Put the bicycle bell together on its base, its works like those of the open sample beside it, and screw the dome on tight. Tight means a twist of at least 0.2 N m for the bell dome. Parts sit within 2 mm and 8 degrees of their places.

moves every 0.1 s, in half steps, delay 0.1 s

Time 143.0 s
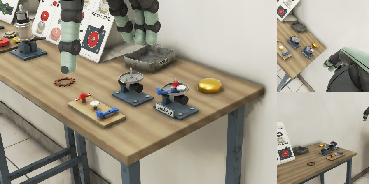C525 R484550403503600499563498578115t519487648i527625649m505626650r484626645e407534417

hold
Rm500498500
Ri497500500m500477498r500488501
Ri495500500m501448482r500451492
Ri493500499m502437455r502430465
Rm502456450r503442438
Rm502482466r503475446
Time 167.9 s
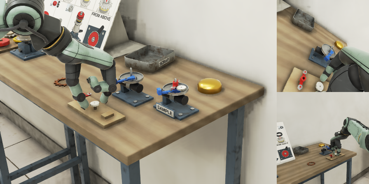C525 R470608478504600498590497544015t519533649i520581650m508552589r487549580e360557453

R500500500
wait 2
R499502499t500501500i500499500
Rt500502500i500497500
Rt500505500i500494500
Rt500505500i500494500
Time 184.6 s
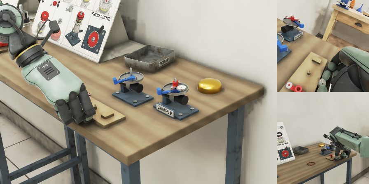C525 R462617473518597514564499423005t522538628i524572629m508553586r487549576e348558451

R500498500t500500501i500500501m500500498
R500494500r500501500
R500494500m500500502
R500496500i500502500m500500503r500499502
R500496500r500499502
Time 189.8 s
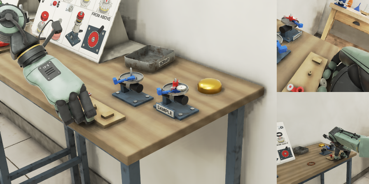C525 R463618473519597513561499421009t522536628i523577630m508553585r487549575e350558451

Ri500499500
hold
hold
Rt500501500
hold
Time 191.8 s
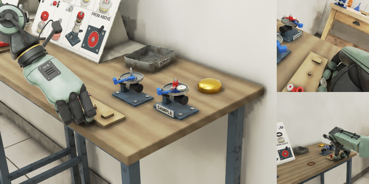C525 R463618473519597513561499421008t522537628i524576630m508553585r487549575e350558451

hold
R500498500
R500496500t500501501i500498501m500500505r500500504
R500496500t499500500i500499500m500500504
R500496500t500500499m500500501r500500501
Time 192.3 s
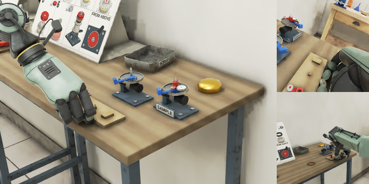C525 R463617473519597513561499421007t522538629i524575631m508552588r487549578e350558451

Rt500501500i500498500m500500501r500500501
Rt501500500i500498500
Rm500500499r500500499
Rt500501500m500500497r500500497
hold
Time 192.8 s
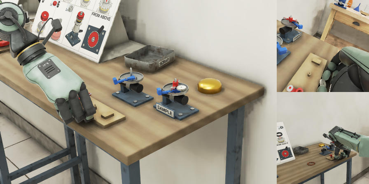C525 R463617473519597513561499421006t523538628i524574631m508552588r487549578e350558451

Rm500500498
Ri500498499r500500499
hold
hold
hold
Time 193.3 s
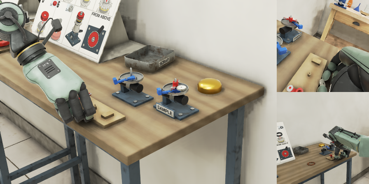C525 R463617473519597513561499421005t522538629i524573630m508552585r487549576e350558451

hold
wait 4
R500502500i500499500
Rt500499500i500501500
hold
Rt500498500i500502500
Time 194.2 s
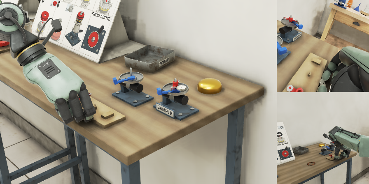C525 R463617473519597513561499421005t522538629i524573630m508552585r487549576e350558451

hold
Rt500496500i499504500m500500501r500500501
Rt500494500i499507500m500500502r500500502
Rm500500503r500500503
Rm500500503r500500503
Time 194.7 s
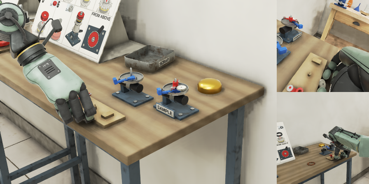C525 R463617473519597513561499421013t522534628i523578630m508552586r487549577e350558451

hold
hold
hold
R499500501499500499500
R500502503497500497500
R500504503495500494500
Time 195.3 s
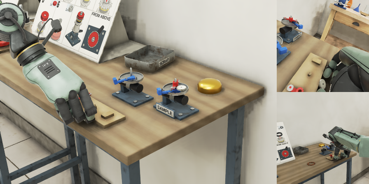C525 R463617473519597512561498421017t522531628i523582630m508552589r487549579e350558451

R500506503492500494500
R500506503494500497500
R501508501497500497500
R501510501
R500512500t501500502
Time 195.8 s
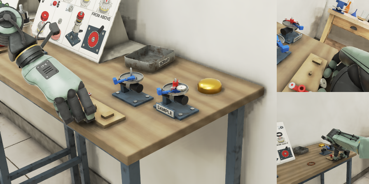C525 R463617473523597508561492421016t522532627i523582630m508552589r487549579e349558451

Rt501499502
R503512500t501499503
R503514500
Rt501498503
Rt501498503
Rt501497504
hold
R503512500
Rt501497504
R503510500500500503500
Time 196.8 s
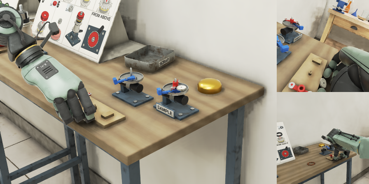C525 R463617473523597509561493421016t522532628i523582630m508552589r487549579e349558451

R501506499501500504500t501497504
R501504499504502504500
R500504500504502504500
R500504500503502503500
R499504501503500503500
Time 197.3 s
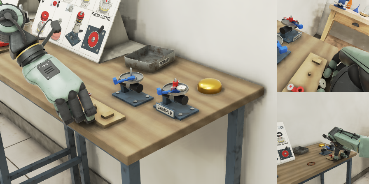C525 R463617473520597512561498421017t522531630i523582630m508552589r487549579e349558451

R499504501501500501500t500497501
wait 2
Rt500500499i500499500
Rt500505499i501495500
hold
Ri501495500
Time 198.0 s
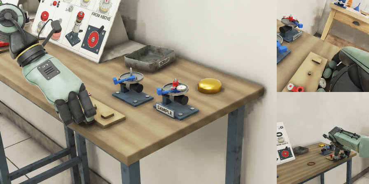C525 R463617473519597513561499421015t523532629i523580630m508552589r487549579e349558451

hold
Rt500501500
Rt500502500
Rt500499499i500498500
Rt500501498i500496499m500500497r500500497
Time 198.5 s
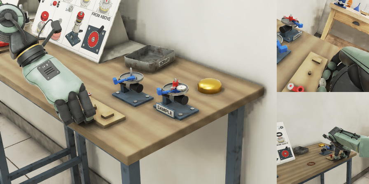C525 R463617473519597513561499421008t523537629i524575630m508552589r487549579e349558451

Rm500500496r500500496
Ri500497499m500500496
Rt500501500i500498500m500500496r500500497
Rr500501497
R499500499i500499500
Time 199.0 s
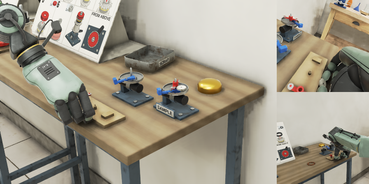C525 R463618473519597513561499421006t522537628i524572630m508552584r487549575e349558451

R499500496r500501500
R497500494t500500501m500500501r500500502
Rm500500502
R497500497i500499500
Rt500500499i500499500m500500499r500500499
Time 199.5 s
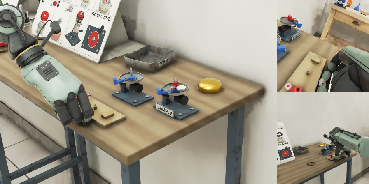C525 R462617472519597513561499421006t523537629i524572630m508552584r487549575e349558451

Ri500501500
Rt500500499
Rt500499500i500502500
Rt500498500
Rt500496500i500503500
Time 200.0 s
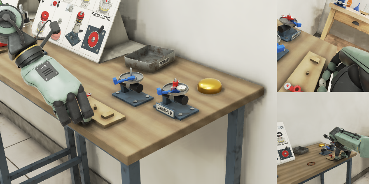C525 R462618472519597513561499421008t523536628i524573630m508552583r487549574e349558451

Rt500496500i499506500m500500502r500500502
Rt500498501m500500504r500499504
Rm500500505r500499504
Rm500500504r500499503
Rr500500502
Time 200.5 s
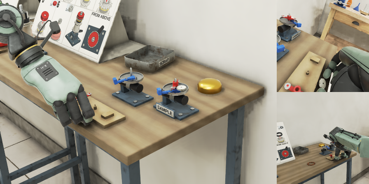C525 R462618472519597513561499421015t523532629i523580630m508552586r487549577e349558451

Rm499500502
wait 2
R501500501500502500500t499500500
R501500501500506500500
R503500503500508500500
R503500503500508500500
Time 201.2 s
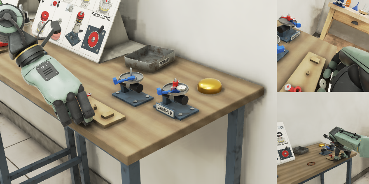C525 R462617472519597513559499419015t522532629i523580631m507552590r487549579e349558451

R500500503500508500500
R500500503500508500500
hold
Rt501500500
Rt501500500
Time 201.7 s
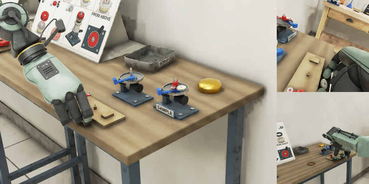C525 R463617473520597511554499416015t522532629i523580631m507552590r487549579e351558452

Rt501504500i501496500
Rt500505500i500495500
Ri500496500
Rt500500499i500499499
Rt501502499i501497499m501500497r500500497
Rm501500496r500500496
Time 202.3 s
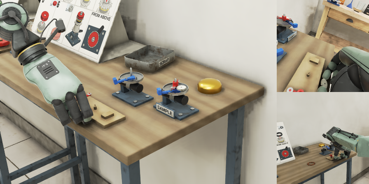C525 R463617473520597511554499416008t522536629i524576630m507552590r487549579e351558452

Ri500497499m500500496
Rm500500496r500500497
Rt500501500i500499500m500500496r500501497
hold
Rm500501499
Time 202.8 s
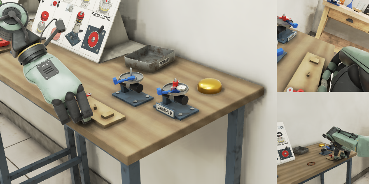C525 R463617473520597511554499416006t522538628i524574630m508552583r487549574e351558452

Ri500498500
hold
Ri500499500m500500501r500500501
R500498500m500500502r500500502
R500496500m500500503
